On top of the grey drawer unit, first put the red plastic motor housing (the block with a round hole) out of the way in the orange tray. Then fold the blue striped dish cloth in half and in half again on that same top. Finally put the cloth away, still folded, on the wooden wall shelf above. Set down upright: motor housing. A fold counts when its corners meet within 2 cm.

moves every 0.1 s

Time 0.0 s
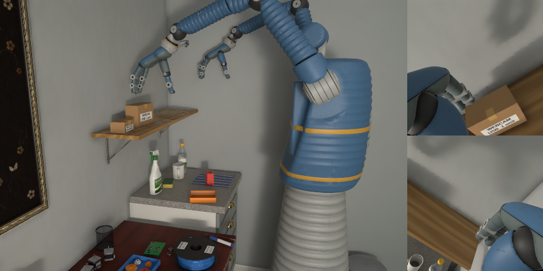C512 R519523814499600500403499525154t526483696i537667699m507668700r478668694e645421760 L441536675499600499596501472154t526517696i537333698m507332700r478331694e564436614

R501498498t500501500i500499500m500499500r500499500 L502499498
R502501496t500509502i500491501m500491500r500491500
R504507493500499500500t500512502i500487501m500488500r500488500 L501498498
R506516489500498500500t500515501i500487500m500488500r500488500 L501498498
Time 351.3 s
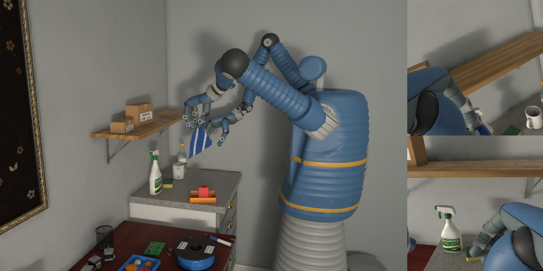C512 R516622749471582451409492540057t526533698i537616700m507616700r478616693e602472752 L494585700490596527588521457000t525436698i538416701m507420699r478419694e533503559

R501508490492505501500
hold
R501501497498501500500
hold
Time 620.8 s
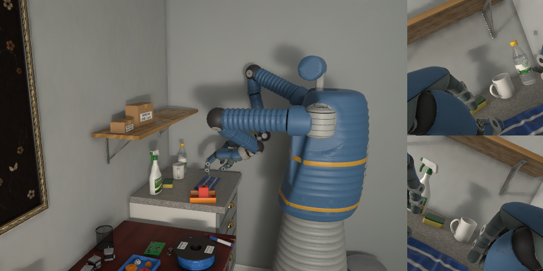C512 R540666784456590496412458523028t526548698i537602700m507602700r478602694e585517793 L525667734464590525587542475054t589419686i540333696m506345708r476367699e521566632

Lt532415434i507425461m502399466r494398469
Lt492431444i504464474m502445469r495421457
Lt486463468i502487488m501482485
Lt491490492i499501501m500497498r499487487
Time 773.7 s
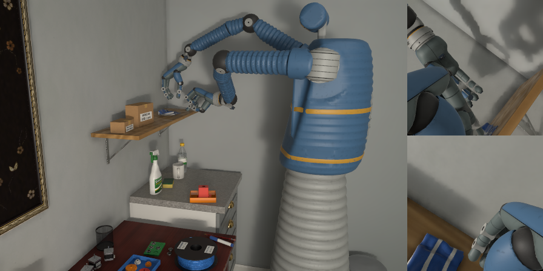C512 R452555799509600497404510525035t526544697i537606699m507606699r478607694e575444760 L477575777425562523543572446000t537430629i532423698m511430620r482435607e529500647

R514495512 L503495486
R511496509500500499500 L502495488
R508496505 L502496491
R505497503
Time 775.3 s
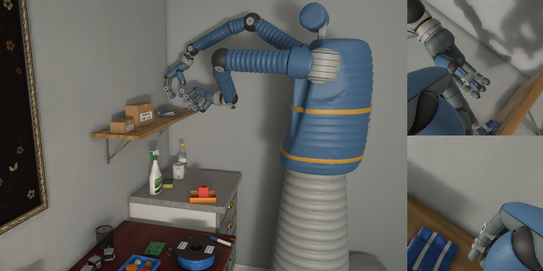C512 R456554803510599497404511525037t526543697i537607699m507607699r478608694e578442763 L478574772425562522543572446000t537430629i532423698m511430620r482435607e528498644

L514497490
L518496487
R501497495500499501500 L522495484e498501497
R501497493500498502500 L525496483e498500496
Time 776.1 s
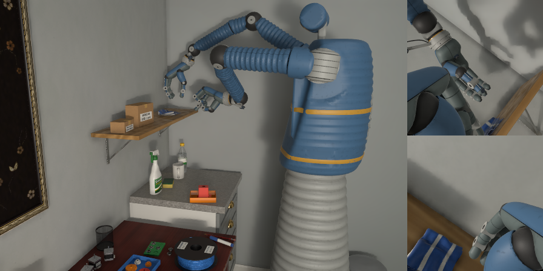C512 R456554800507600497402507521048t526538697i537612699m507612699r478612694e580440765 L491573764425562524543573446000t537430629i532423698m511430620r482435607e526495641

R502506482500492506500 L527497481e499500498
R502507482500492506500 L527496481
R501509482500491506500 L526496482
R502510484500492506500 L523496483
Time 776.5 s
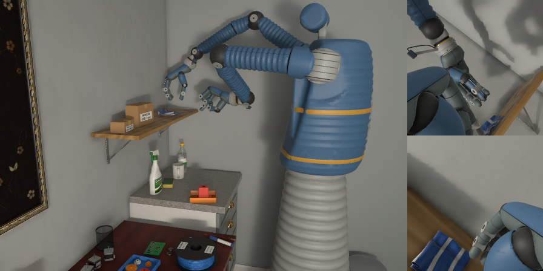C512 R455557794499600499400499510048t526538697i537612699m507612699r478612694e584439769 L501572757425562524543573446000t537430629i532423698m511430620r482435607e525494639

R501510485499492506500 L519496487
R502512487499492506500 L514498490
R502514488499491506500
R501516489499491506500
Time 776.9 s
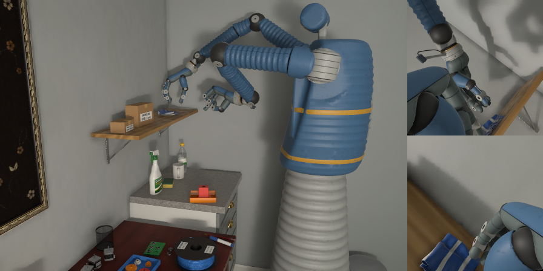C512 R455561790492600499400492500048t526538697i537612699m507612699r478612694e587441777 L506571754425562523543573446000t537430629i532423698m511430620r482435607e526492639

R501516489499492506500 L502499498
R500515490499493505500
R501516491
R501517492499498502500
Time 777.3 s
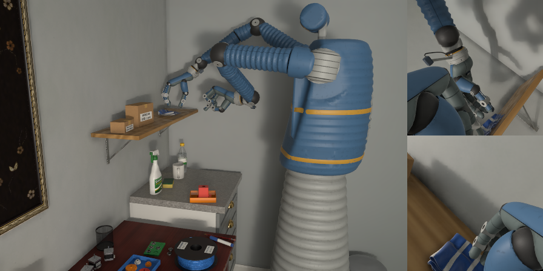C512 R454567787487599498401486491048t526538697i537612699m507612699r478612694e588447786 L506571754425562523543572446000t537430629i532423698m511430620r482435607e526492640

R501516494
R500512495
hold
R501501498
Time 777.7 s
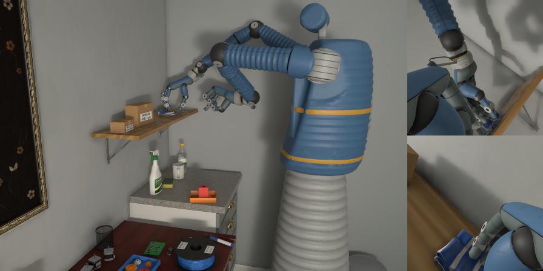C512 R454573786486599497401486491048t526538697i537612699m507612699r478612694e587450788 L506571753425562522543572446000t537430629i532423698m511430620r482435607e526492640

hold
hold
hold
hold
R501500499
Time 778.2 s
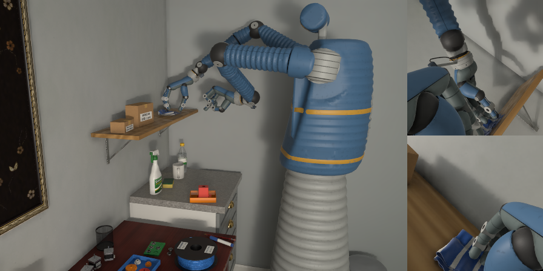C512 R454573786486599497401485491048t526538697i537612699m507612699r478612694e587450788 L507571753425562522543572446000t537430629i532423698m511430620r482435607e526492640

R501502499
R501503499
R501503499
R502503499
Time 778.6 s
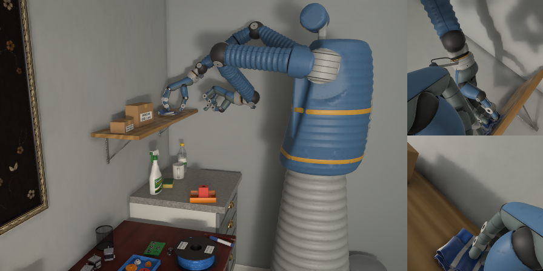C512 R454574787486599497401485491048t526538697i537612699m507612699r478612694e587451788 L506571753425562522543572446000t537430629i532423698m511430620r482435607e526492640

R502503499
R502502499
R501501499
R501500499
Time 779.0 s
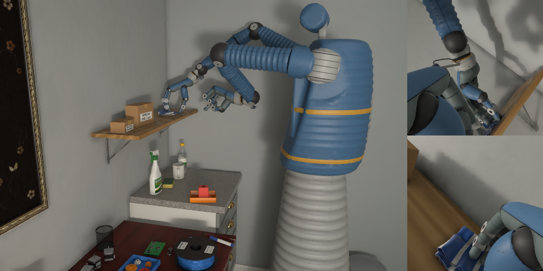C512 R454576787486599497401485491048t526538697i537612699m507612699r478612694e587452789 L506571753425562522543572446000t537430629i532423698m511430620r482435607e526492640

R501500499
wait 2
R502498498t500500501
hold
Rt499500501
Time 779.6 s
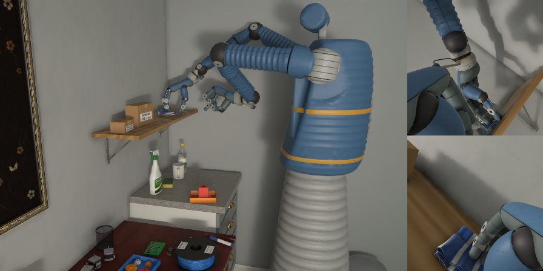C512 R454576787486599497401486491048t527538698i537612699m507612699r478612694e587452789 L506571753425562522543572446000t537430629i532423698m511430620r482435607e526492640

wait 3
R501499498500500500500 L501498498
R500499498500500499500
R500499497500500498500
hold
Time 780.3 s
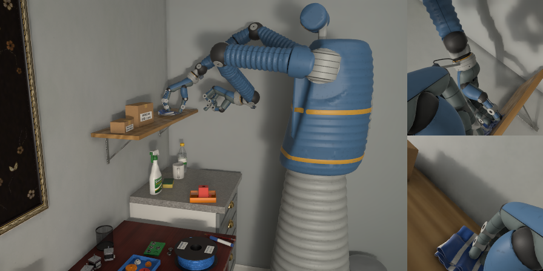C512 R454576787487599496401487491047t526538698i537612699m507612699r478612694e586452788 L506571753425562522543572446000t537430629i532423698m511430620r482435607e526492640

R501499497501500498500t499499499
R501499498501500498500
hold
Rt500498500
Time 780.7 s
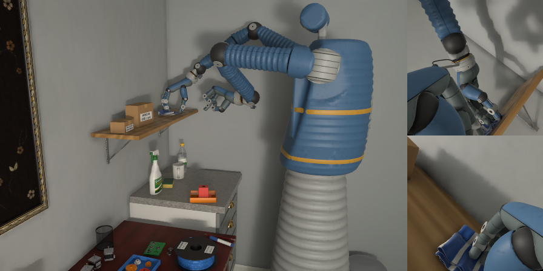C512 R454576787490599497401490491048t526538698i537612699m507612699r478612694e585452786 L506571753425562522543572446000t537430629i532423698m511430620r482435607e526492640

Rt500499500
Rt501500500i500501500r500498500
Rt501504500i500499500m500499500r500495500
Rt501506500i500497500
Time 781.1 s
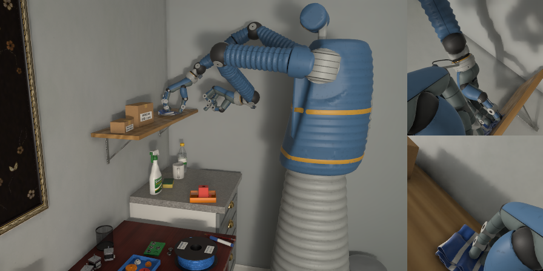C512 R454576787490599497401490491046t526539698i537611699m507611699r478609694e585452786 L506571753425562522543572446000t537430629i532423698m511430620r482435607e526492640

hold
Rm500498500r500498500
Ri500499500r500497500
Rt500499500
Rm500499500r500498500
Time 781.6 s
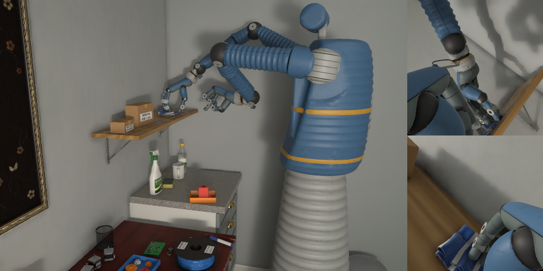C512 R454576787490599497401490491040t527543698i537609699m507609699r478606694e585452786 L506571753425562522543572446000t537430629i532423698m511430620r482435607e526492640

R501498498
R501499498
Rt500499500
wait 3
Ri500501500
hold
R501499498
hold
hold
R501500498
R501500498500500499500
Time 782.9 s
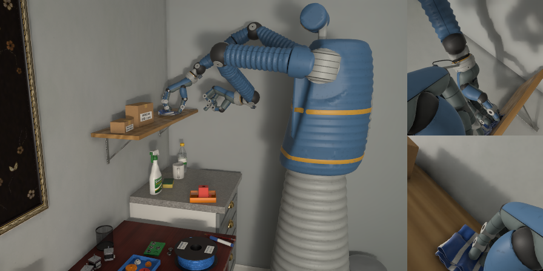C512 R454576787490599497401490491041t527542697i537609699m507609699r478604694e584452786 L506571753425562522543572446000t537430629i532423698m511430620r482435607e526492640

R500500498500500498500
R500500498501500497500
hold
hold
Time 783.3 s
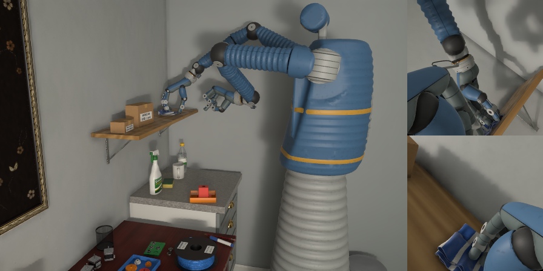C512 R454577787493600497401493491041t527542697i537609699m507609699r478604694e583453784 L506571753425562522543572446000t537430629i532423698m511430620r482435607e526492640

hold
R502499499500500501500
hold
hold
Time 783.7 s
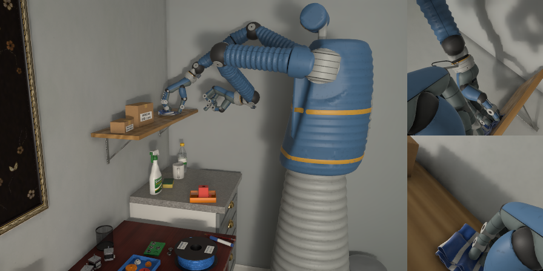C512 R454577787493600497401493491041t527542697i537609699m507609699r478604694e583452784 L506571753425562522543572446000t537430629i532423698m511430620r482435607e526492640

hold
R501499498i500495500m500494500
hold
Rm500495500
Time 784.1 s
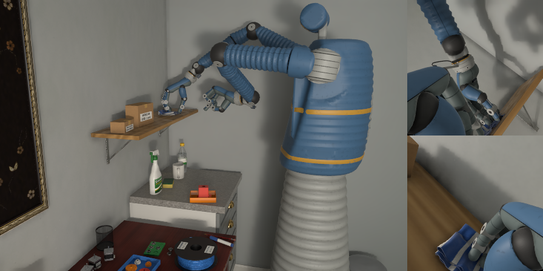C512 R453577787493600497401493491038t527542697i537607699m507605699r478604694e583453784 L506571753425562522543572446000t537430629i532423698m511430620r482435607e526492640

Ri500498500
hold
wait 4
Ri500495500m500494500
hold
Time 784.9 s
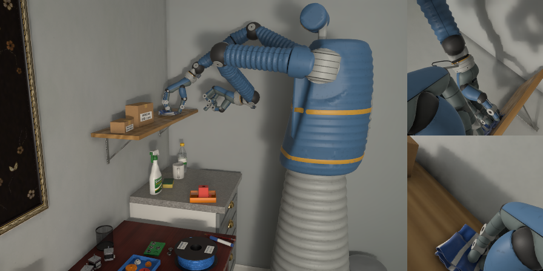C512 R453577787493600497401493491033t527542697i537601700m507599699r478604694e583453784 L506571753425562522543572446000t537430629i532423698m511430620r482435607e526492640

Ri500495500m500494500
Ri500496500m500496500
hold
hold
hold
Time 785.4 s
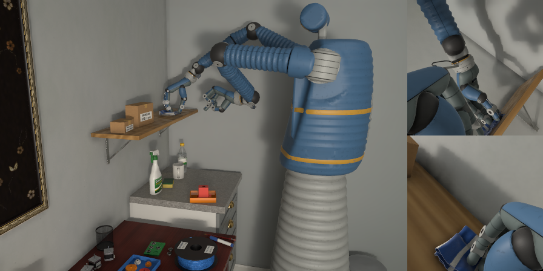C512 R453577787493600497401493491028t527542697i537596700m507594699r478604694e583453784 L506571753425562522543572446000t537430629i532423698m511430620r482435607e526492640

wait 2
R502498498
R502497498
R502495498
R501493499
R501490499
R501488499
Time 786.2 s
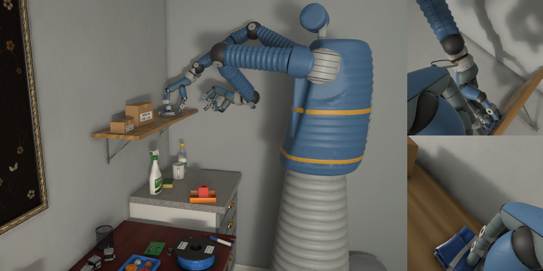C512 R454576787493600497401493491028t527541698i537596700m507594699r478604694e583452784 L506571753425562522543572446000t537430629i532423698m511430620r482435607e526492640

R502483499
R503479500
R504477503
R502503498
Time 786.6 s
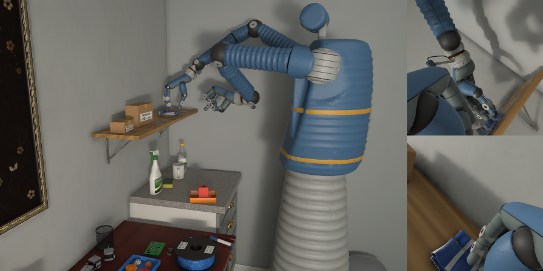C512 R454570788492600497401492491028t527541698i537596700m507594699r478604694e585449783 L506571753425562522543572446000t537430629i532423698m511430620r482435607e526492640

hold
R500514494
hold
L501498498
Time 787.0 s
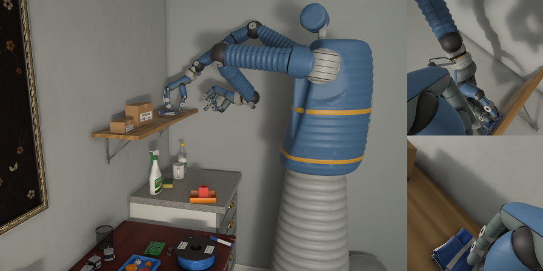C512 R453573788493600497401492491028t527541698i537596700m507594699r478604694e584450784 L506571754425562522543572446000t537430629i532423698m511430620r482435607e526492640

R503496498
R503494499
R503489500
R503485501
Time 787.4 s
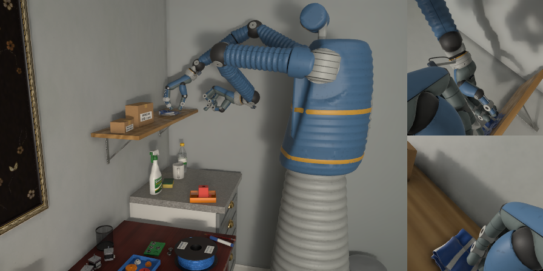C512 R454572788493600497401492491028t527541698i537596700m507594699r478604694e585450784 L507571753425562522543572446000t537430629i532423698m511430620r482435607e526492640

R502480503
R502478505500502499500
R502476507500504498500
R504477508500507496500
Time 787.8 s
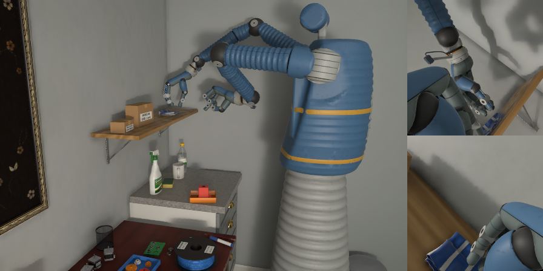C512 R454566790493600497400493493028t527541698i537596700m507594699r478604694e586446783 L506571753425562522543572446000t537430629i532423698m511430620r482435607e526492640

R504478509501508495500
R504479511501509495500
R504481512502508495500
R506483513502508495500
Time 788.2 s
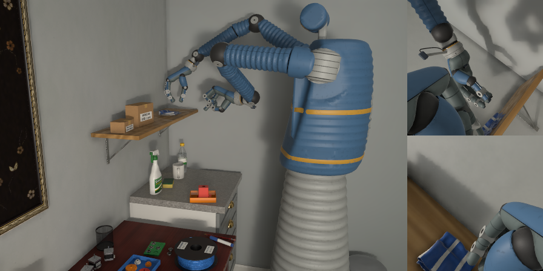C512 R456559794499600497400499503028t527541698i537596700m507594699r478604694e585442776 L506571753425562522543572446000t537430629i532423698m511430620r482435607e526492640

R506485514502508495500
R506487515501508495500
R507491513501507496500
R505493510501506497500
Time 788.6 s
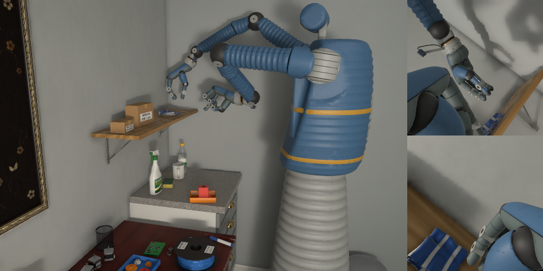C512 R458555800504600498401504512028t527541698i537596700m507594699r478604694e584440771 L506571753425562522543572446000t537430629i532423698m511430620r482435607e526492640

R504495507501504498500
R503496503
hold
hold
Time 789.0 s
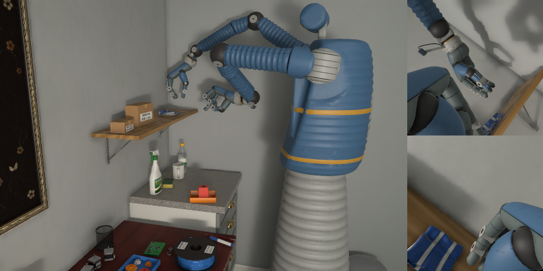C512 R459555802506600498401506516028t527541698i537596700m507594699r478604694e583440769 L506571753425562522543572446000t537430629i532423698m511430620r482435607e526492640

hold
Li501495502
hold
Li501495502
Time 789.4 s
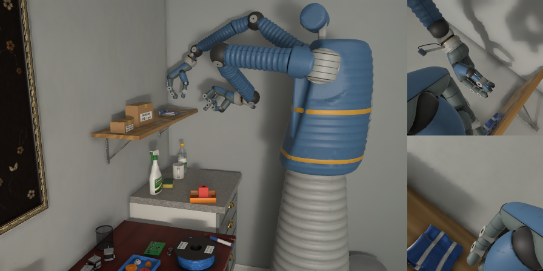C512 R459555802506600498401506516028t527541698i537596700m507594699r478604694e583439769 L506571753425562522543572446000t537430629i532419700m511430620r482435607e526492640

Li501489503
Li501491503
Li502493502
Li502490502
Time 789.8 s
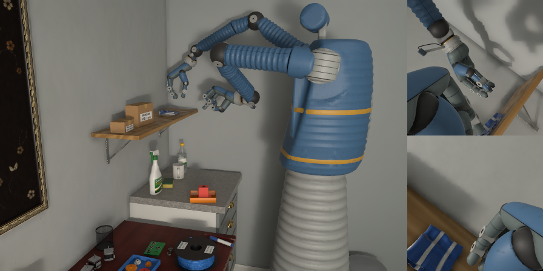C512 R459555802506600498401506516028t527541698i537596700m507594699r478604694e583439769 L506571753425562522543572446000t537430629i534409702m511430620r482435607e526492640

Li501488502
Li500492501
hold
Li500494501
Li500494501
Li500494501
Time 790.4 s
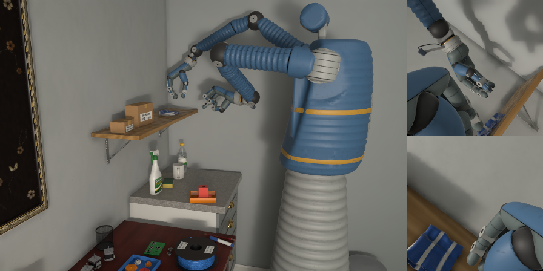C512 R459555802506600498401506516028t527541698i537596700m507594699r478604694e583439769 L506571753425562522543572446000t537430629i535403704m511430620r482435607e526492640

Rt501510501i500505500m500506500 Li500493501
Rt501515499
Rt503526492i500505500m500506499 Li500493501
Rt504526491i500506500m500507500 Li500493501
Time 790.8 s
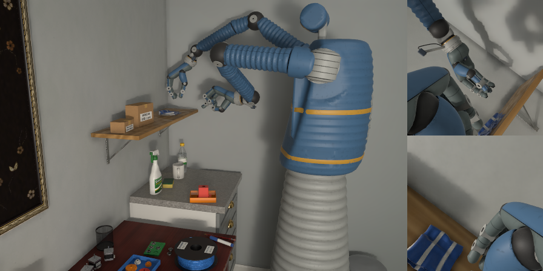C512 R459555802506600498401506516012t529563693i537602699m507601699r478604694e583439769 L506571753425562522543572446000t537430629i535398705m511430620r482435607e526492640

Rt505525490 Li500493501
Rt505524488m500504501 Li500492501
Rt505523486 Li501492501
Rt505522485 Li501492501
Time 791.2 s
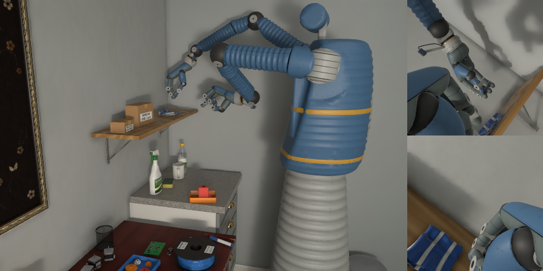C512 R459555802506600498401506516000t536593679i537607700m507606700r478604694e583439769 L506571753425562522543572446000t537430629i535387706m511430620r482435607e526492640

Rt504517488 Li500491500
Rt503514491 Li500491500
Rt502512493 Li500493500
Rt502512493 Li500494500
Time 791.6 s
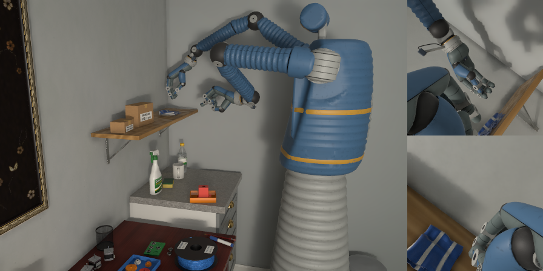C512 R459555802506600498401506516000t537602674i537612700m507606700r478604694e583439769 L506571753425562522543572446000t537430629i535383706m511430620r482435607e526492640

Rt503512493 Li500494500
Rt503513492
Rt497488508i500496499m500502500 Li500493500
Rt497486509 Li500493500
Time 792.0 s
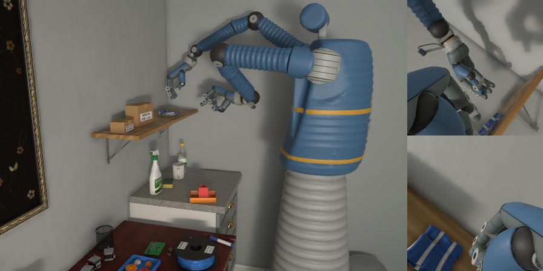C512 R459555802506600498401506516000t537600677i537613700m507607700r478604694e583439769 L506571753425562522543572446000t537430629i535379706m511430620r482435607e526492640

Rt497486509i500496499 Li500493500
Rt498491507 Li500492500
Rt498493505 Li500492500
Rt498493505 Li500492499
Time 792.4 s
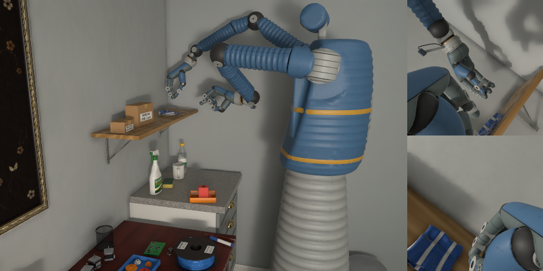C512 R459555802506600498401506516000t533586687i537610700m507607700r478604694e583439769 L506571753425562522543572446004t537430629i536370706m511430620r482435607e526492640

Rt498493505 Li500491499
Li501488499
Li501488499
Li501488498
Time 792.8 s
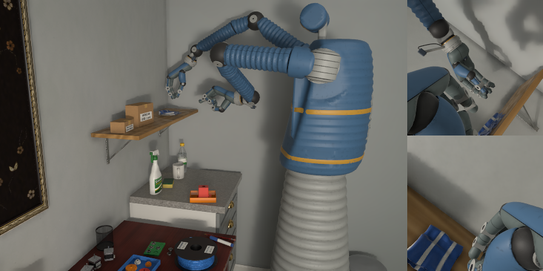C512 R459555802506600498401506516002t532580691i537610700m507607700r478604694e583439769 L506571753425562522543572446011t537430629i536356704m511430620r482435607e526492640

Li500491498
hold
Li500493499
hold
Li500492498
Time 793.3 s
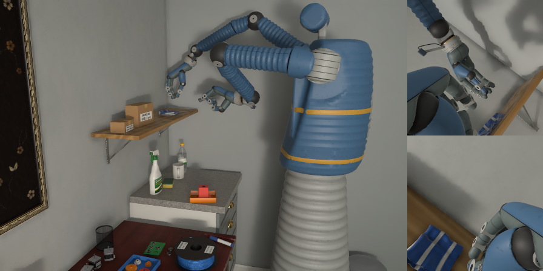C512 R459555802506600498401506516003t532580691i537610700m507607700r478604694e583439769 L506571753425562522543572446016t537430629i536347702m511430620r482435607e526492640

R500499496 L499500500i500488497
R499500495500501499500 L497501501
R498501492 L493503504i501492497
R497502490500502499500 L489505506
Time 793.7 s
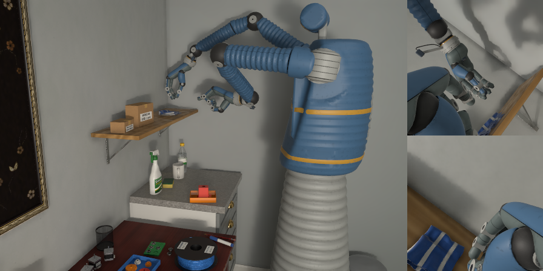C512 R458555801506600498402507516003t532580691i537610700m507607700r478604694e582440768 L505572754425562522543572446021t537430629i537336699m511430620r482435607e526493640

R497503488500502499500 L485507508i500498500
R497504486500503499500 L483509509i500505502
R497505486 L483510510i500505502
R497506486500502499500 L483510510i500501501
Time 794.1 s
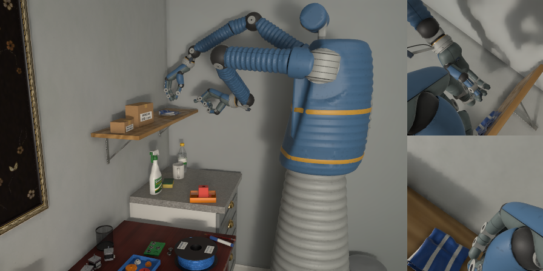C512 R456557797508600497402508519003t532580691i537610700m507607700r478604694e580441764 L499576758425562522543572446020t537430629i537338700m511430620r482435607e526495641

R498507487500502499500 L483510510i500496499e500515503
R498507488500503499500 L483510510i500495499e500516502
R498507489500503499500 L483510510
R498508490499503499500 L483509510
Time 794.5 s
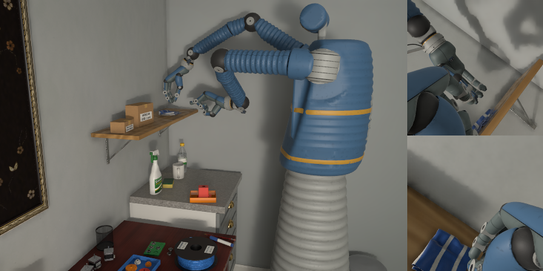C512 R455561794509600497403510522003t532580691i537610700m507608700r478604694e577442760 L492581762425562522544572446022t537430629i537334699m511430620r482435607e527499643

R499508490499502499500 L483508510
R499507491499503499500 L482508509
R499508491 L482509508
R499509491 L481510507
